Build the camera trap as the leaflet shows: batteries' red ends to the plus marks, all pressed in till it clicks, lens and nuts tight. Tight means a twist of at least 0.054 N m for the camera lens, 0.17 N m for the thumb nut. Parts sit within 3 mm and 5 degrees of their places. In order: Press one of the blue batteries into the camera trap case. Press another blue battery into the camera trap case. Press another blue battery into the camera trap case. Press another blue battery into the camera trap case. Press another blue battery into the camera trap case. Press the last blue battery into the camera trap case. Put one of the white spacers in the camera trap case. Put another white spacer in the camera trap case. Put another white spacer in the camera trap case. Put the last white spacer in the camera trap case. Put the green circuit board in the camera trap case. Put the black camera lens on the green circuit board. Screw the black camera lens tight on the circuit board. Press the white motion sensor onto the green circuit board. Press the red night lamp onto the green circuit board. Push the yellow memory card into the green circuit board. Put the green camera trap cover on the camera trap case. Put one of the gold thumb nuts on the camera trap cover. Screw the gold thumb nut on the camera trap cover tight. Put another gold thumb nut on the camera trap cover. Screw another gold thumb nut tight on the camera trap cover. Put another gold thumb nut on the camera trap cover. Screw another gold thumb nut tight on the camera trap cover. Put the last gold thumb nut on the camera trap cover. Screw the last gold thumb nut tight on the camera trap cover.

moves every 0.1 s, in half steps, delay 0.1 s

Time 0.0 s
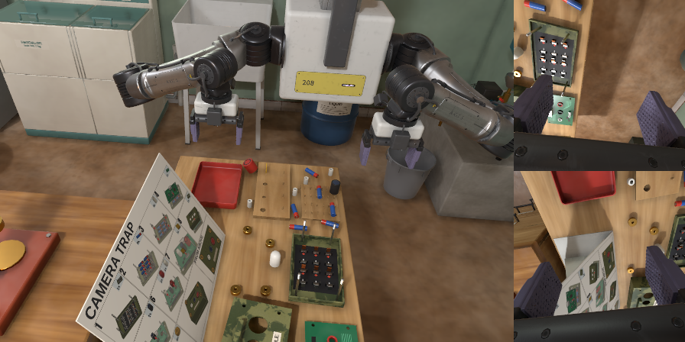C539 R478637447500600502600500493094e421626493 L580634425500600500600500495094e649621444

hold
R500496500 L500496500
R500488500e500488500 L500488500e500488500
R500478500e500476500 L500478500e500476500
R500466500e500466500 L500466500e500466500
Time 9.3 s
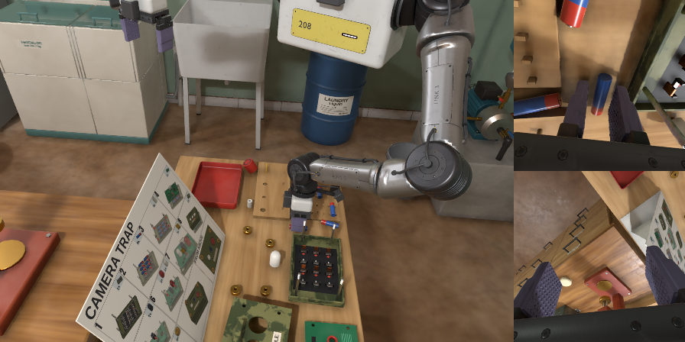C539 R438587468501600502584500445094e411576536 L535700433498598481489481402018e592617399

Le494494497
hold
hold
hold
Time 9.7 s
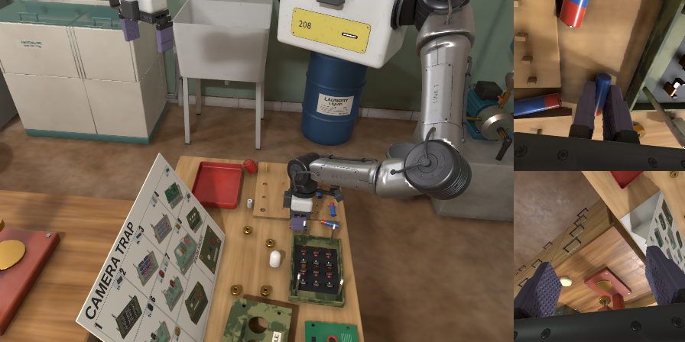C539 R438587468501600502584500445094e411576537 L535700433498598481489481402013e591617399

hold
L500468500
L500434498
L498412496500502500500
L501410494500508498500
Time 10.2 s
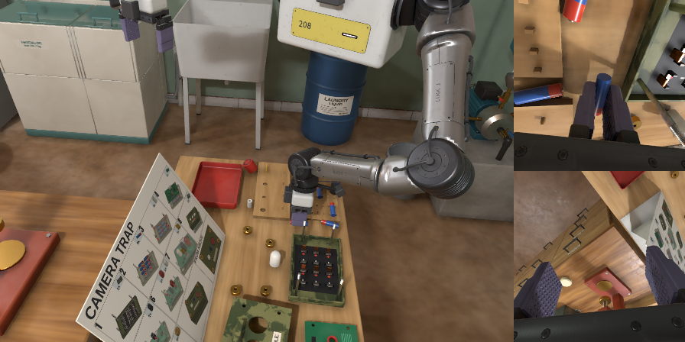C539 R438587468501600502584500445094e411576537 L535692433497598481489481402013e593612395

L500418484502520498500e506442464
L500434466504536498500e511430461
L497452437508562497500
L498466417511584495500
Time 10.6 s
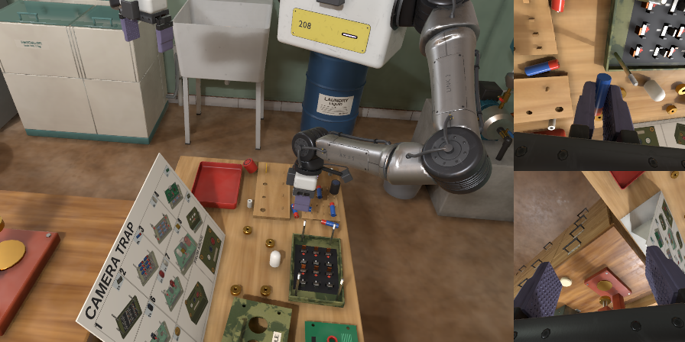C539 R438587468501600502584500445094e411576537 L534677428495599484471483406013e595598388

L499482409511596493500
L503492412509600491500
L502500416507598491500e494426481
L500502415505596491500
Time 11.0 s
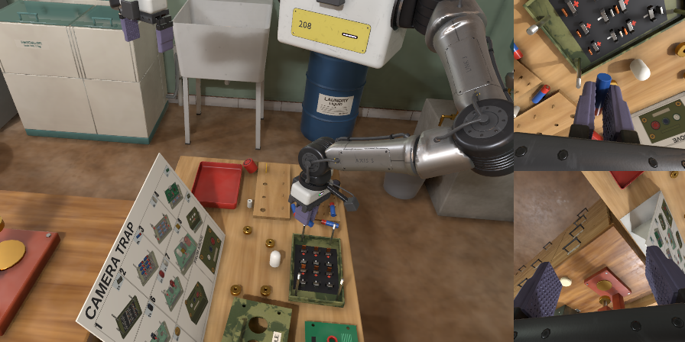C539 R438587468501600502584500445094e411576537 L532674411494600496417492444013e598581382

L499514421503588490500e491474495
L500530432501576490500e508518503
L504554452501556494500e505544509
L506568468500536496500e493548511
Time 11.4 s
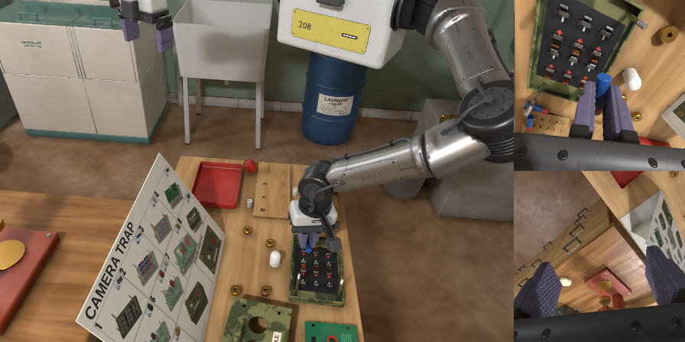C539 R438587468501600502584500445094e411576536 L531678398499600500400499498013e597582382

L504568484498520498500
L501556494
L500540500
L500524500
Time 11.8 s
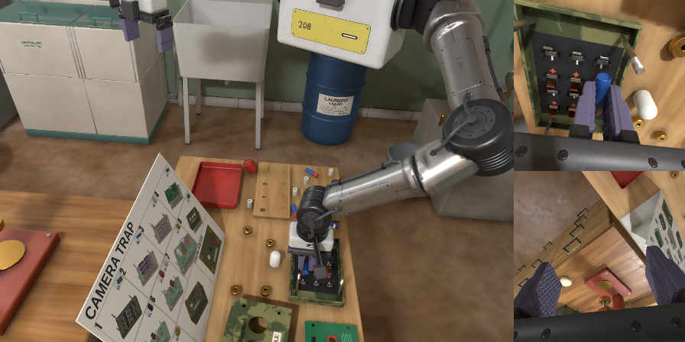C539 R438587468501600502584500445094e411576536 L532691395501600500401501511013e594589384

L500512502
hold
hold
hold
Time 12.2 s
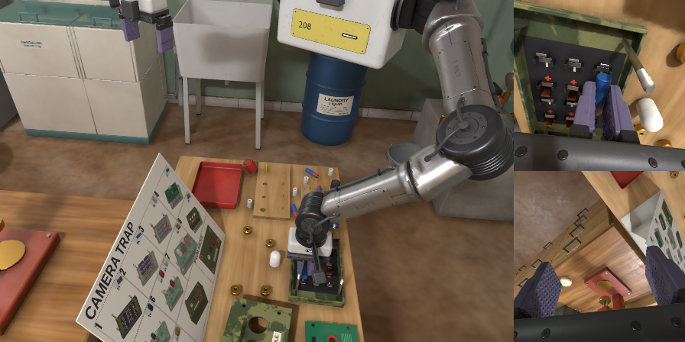C539 R438587468501600502584500445094e411576536 L532693396501600500401501511013e594591385

L500512500
L498524502
L498526504
L498520502
L500518500
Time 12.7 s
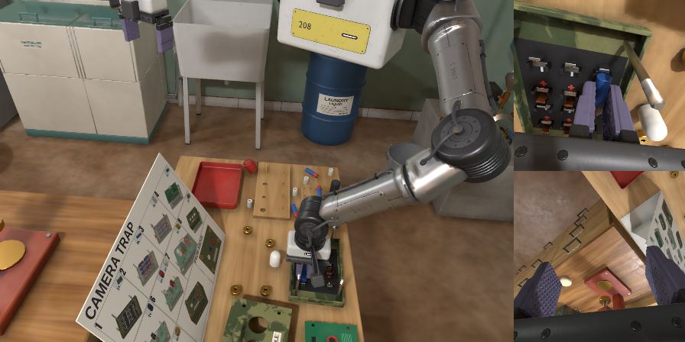C539 R438587468501600502584500445094e411576536 L531697396501600500401501511013e593593386

L498518500
L498512500
hold
hold
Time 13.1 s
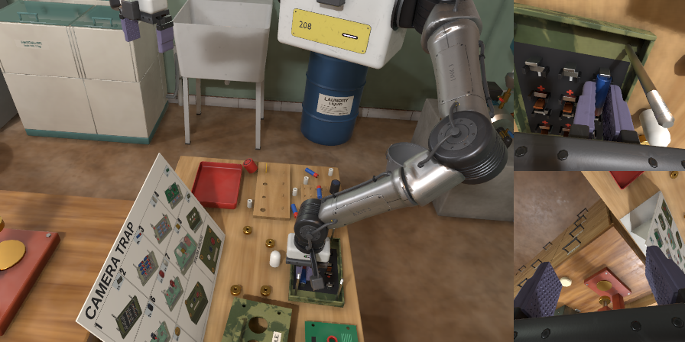C539 R438588468501600502584500445094e411576536 L532698396501600500401501511013e592594386

L498506500500500500515
L498502502500500500506
hold
hold
hold
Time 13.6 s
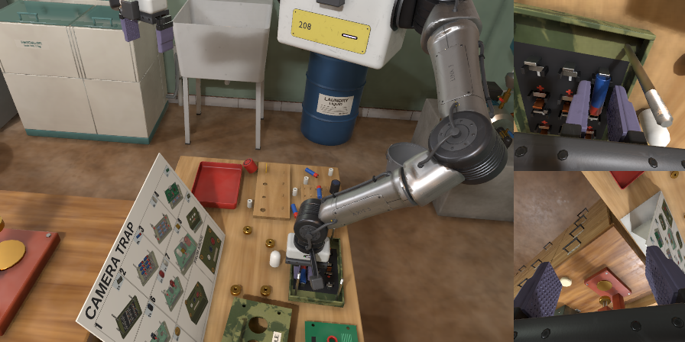C539 R438587468501600502583500445094e411576536 L531699396500600500401500511028e592595386

hold
hold
hold
L496486500
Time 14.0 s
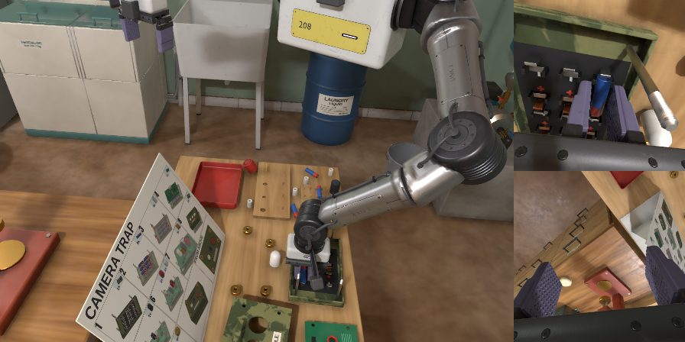C539 R438587468501600502584500445094e411576536 L532699396501600500401501511021e592595386

L496474500500500500490
L496476498500500500490
L502492500500500500481
L502500500
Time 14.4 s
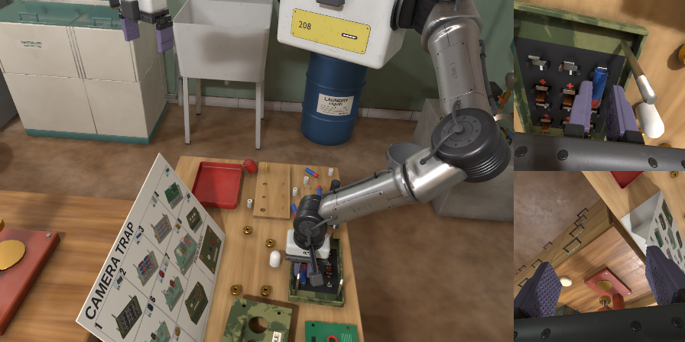C539 R438587468501600502584500445094e411576536 L531695396501600500401501511019e593592385

hold
hold
hold
hold
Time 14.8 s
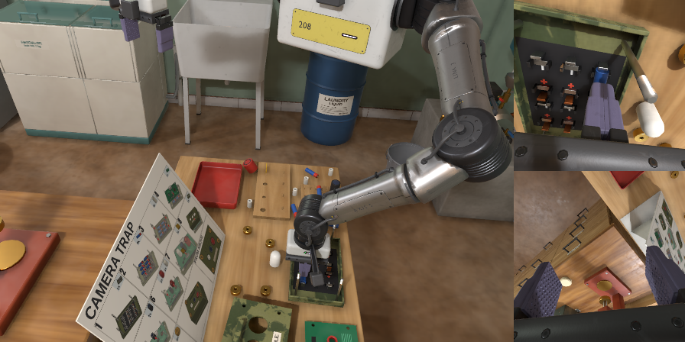C539 R438587468501600502584500445094e411576536 L531695396501600500401501511000e593592385

L500502500
L500508500
L500514500
L502516502
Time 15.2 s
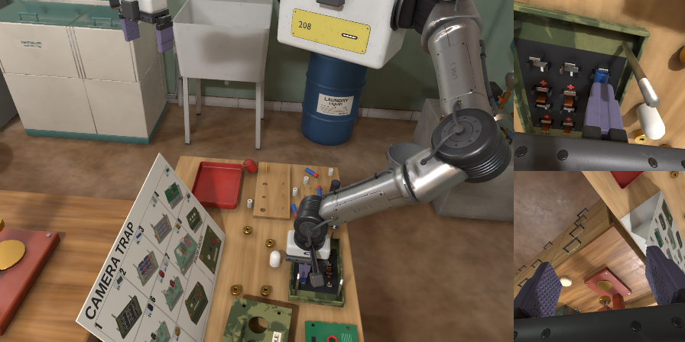C539 R438587468501600502584500445094e411576536 L531697396501600500401501511000e593593386

L502516502
hold
hold
L504506502
L504498502
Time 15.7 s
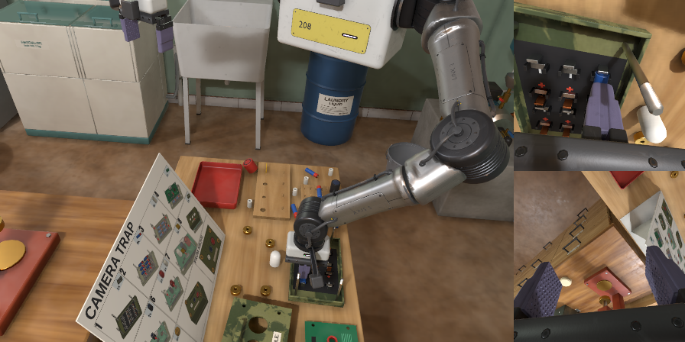C539 R438588468501600502584500445094e411576536 L531697396500600500401500511000e593594386

hold
L502498500
Le496494500
hold
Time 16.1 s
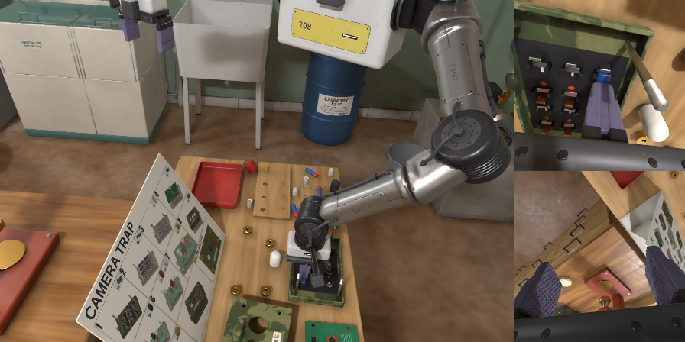C539 R438587468501600502584500445094e411576536 L532697396501600500401501511000e593593386

hold
L500472500
L500442502500500500519
L505418513
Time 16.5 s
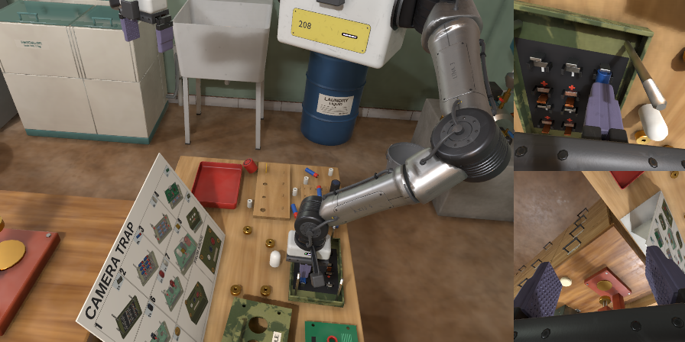C539 R438587468501600502584500445094e411576537 L532693396501600500401501511000e594589384

L516418536
L528440568e527464489
L539468593502498500500
L547488610
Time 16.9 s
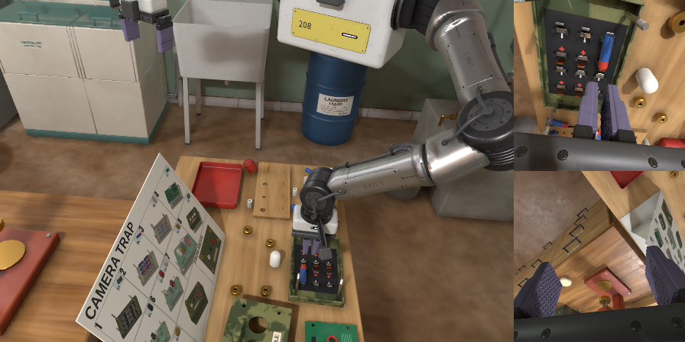C539 R438587468501600502584500445094e411576536 L535679405500600500401500511017e600582382

L551496613500496498500
L553500611
L555502609500498500500
L555502611502498500500
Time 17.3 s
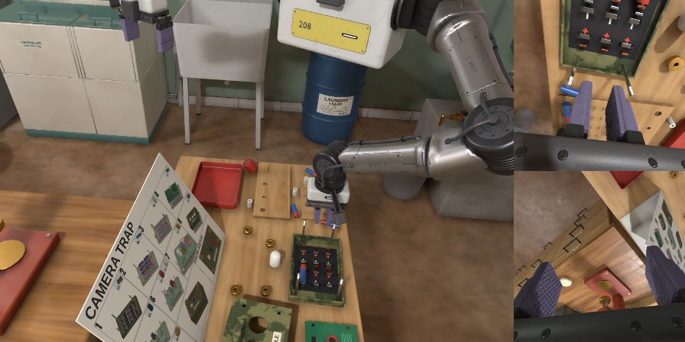C539 R438587468501600502584500445094e411576536 L545678425501600500400501509019e603587383

L551504613502496500500
L542510604e510576531
L534518583500498500500e514574534
L524528551
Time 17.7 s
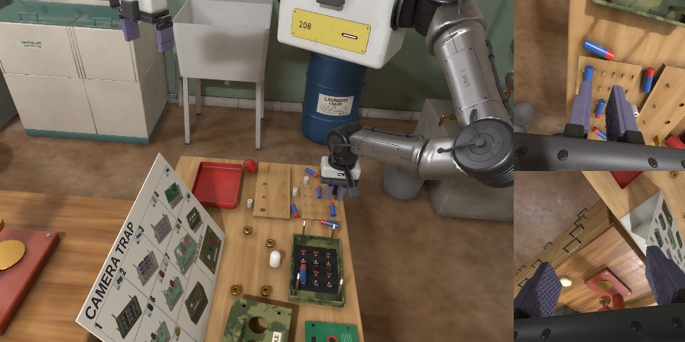C539 R438587468501600502584500445094e411576536 L556679449500600500400500507019e606603390

L512530522
L502522504
hold
hold
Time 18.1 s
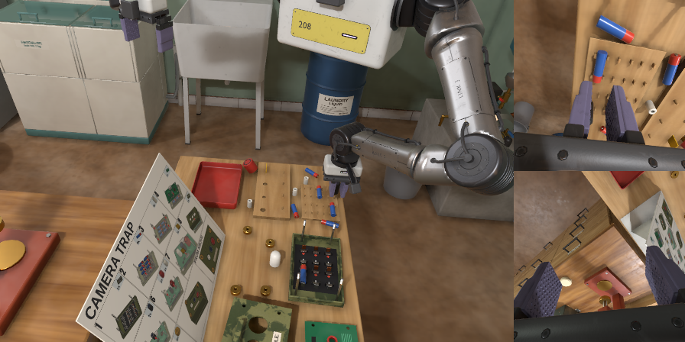C539 R438587468501600502584500445094e411576536 L558684454500600500400500506019e606607392

hold
L500522500
L500542502
L500552504
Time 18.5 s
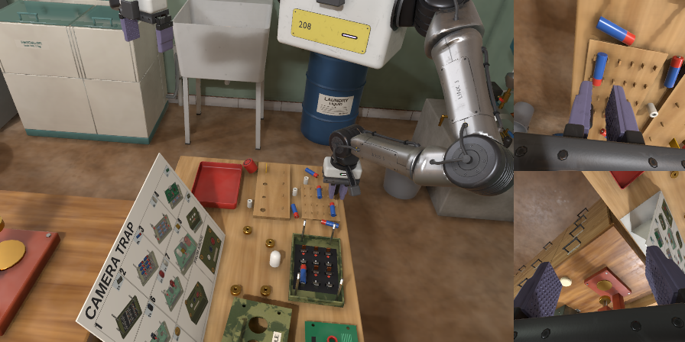C539 R438587468501600502584500445094e411576536 L559688454501600500400501506019e606609393

L498548502
L500542500
L500532500500502500500
L500526500
